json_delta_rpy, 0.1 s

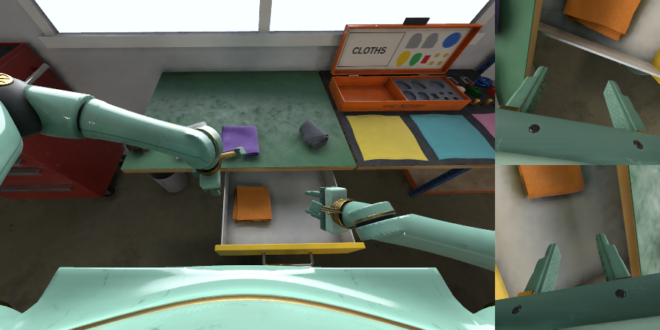R 333 -194 848, 50 29 -81, 85 1 53, 45. L 393 99 877, 14 0 -99, -98 -11 -14, 70. Base. Head 0 57. Camera 130 0 1378, 54 0 -84, 0 -100 0

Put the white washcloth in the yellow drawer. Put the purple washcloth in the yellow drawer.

{"right": {"position": {"x": 13.0, "y": 4.8, "z": 4.1}, "rotation": {"roll": -0.9, "pitch": 1.0, "yaw": -0.8}, "grip": 0.47}, "left": {"position": {"x": 6.3, "y": 8.9, "z": 3.9}}}
